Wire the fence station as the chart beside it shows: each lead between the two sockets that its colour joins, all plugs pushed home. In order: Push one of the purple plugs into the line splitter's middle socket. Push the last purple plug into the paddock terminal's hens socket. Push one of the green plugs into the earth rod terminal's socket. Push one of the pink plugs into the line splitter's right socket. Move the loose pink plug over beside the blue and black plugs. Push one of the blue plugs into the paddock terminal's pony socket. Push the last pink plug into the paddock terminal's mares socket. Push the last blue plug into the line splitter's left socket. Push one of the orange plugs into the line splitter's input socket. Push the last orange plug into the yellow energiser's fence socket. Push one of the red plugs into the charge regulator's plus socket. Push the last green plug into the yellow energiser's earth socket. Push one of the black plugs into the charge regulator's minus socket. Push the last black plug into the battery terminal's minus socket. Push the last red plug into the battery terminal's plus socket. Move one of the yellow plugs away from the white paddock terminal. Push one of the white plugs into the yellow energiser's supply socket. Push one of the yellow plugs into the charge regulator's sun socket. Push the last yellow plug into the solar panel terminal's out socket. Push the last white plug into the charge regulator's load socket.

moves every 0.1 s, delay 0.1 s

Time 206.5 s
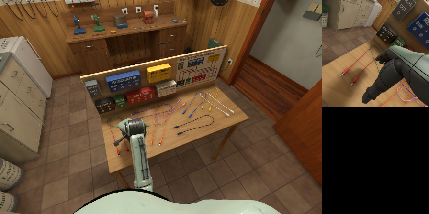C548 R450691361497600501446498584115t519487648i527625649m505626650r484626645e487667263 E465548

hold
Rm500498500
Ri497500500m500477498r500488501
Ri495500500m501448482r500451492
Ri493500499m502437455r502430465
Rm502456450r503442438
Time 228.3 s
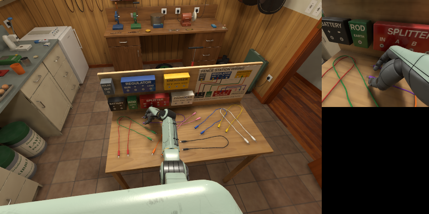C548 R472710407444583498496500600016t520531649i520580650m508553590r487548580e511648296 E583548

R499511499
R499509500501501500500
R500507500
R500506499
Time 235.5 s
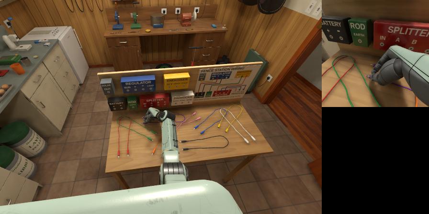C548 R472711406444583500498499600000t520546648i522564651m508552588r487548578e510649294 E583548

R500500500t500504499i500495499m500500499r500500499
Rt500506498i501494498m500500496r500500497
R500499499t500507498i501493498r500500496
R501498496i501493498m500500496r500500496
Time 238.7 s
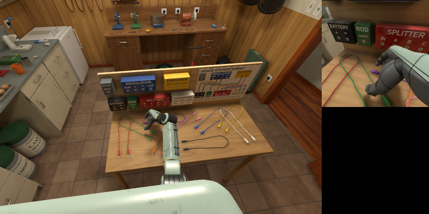C548 R473706398443582499498500600045t520512647i520601649m508552589r487548579e511655285 E583548

Rt501505488i502491487
Rt501505493i502491492
Rt501507496i502491497
Rt501510498
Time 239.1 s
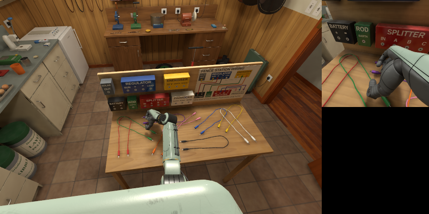C548 R473706398443582499498500600028t522522630i522587631m508552589r487548579e511655285 E583548

Rt500508500i500495500
Rt500506500i500496500
Rt500500501
Rt501500500
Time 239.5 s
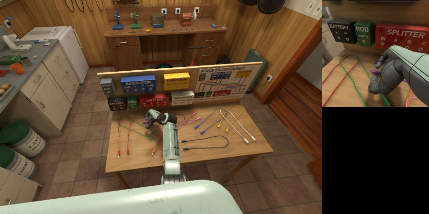C548 R473706398443582499498500600014t522533629i523580630m508552589r487548579e511655285 E583548

Rt500501500
Rt500500499i500498500
Rt500501499i500499500
hold
Rt500501500i500501500
hold
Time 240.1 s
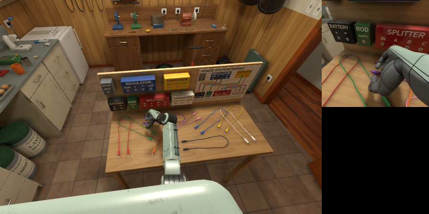C548 R473706398443582499498500600012t523534628i523578630m508552589r487548579e511655285 E583548

hold
R499500501
R499501502
R498503504500499499500
R498504505500498499500
R497505508501497499500
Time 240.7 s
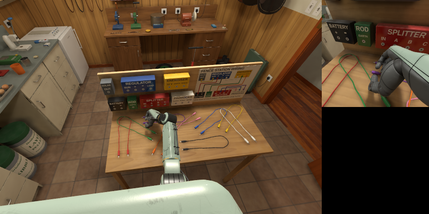C548 R472707399444583498497500600012t523534628i523578630m508552589r487548579e510654286 E583548

R496507510501497498500
R496508510500497498500
R496508510500497498500
R496510509501497498500
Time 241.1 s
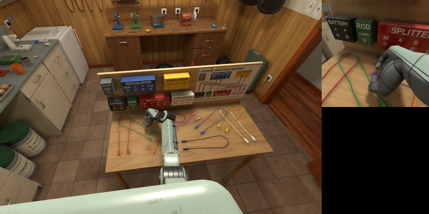C548 R471710403446584496492500600012t523534628i523578630m508552589r487548579e510650293 E583548

R496511508501498498500
R497511506
R499512504500499499500
R500512501
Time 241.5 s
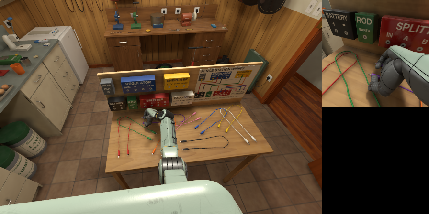C548 R469715406448585495489499599012t523534628i523578630m508552589r487548579e509645299 E583548

R500510500
R500509499
R500507499
R500504500
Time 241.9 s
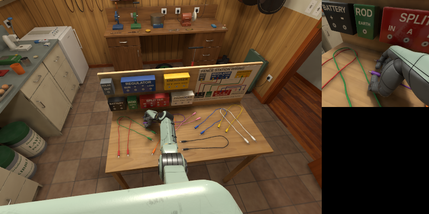C548 R469720406448585494488500599012t523534628i523578630m508552589r487548579e509643302 E583548

R500502501
hold
hold
hold
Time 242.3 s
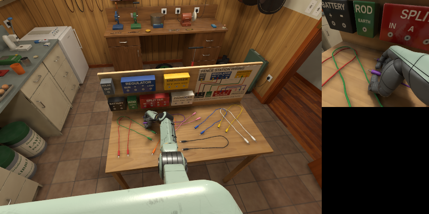C548 R469721406448585494488500599012t523534628i523578630m508552589r487548579e509642303 E583548

hold
hold
R501501499
R501502499
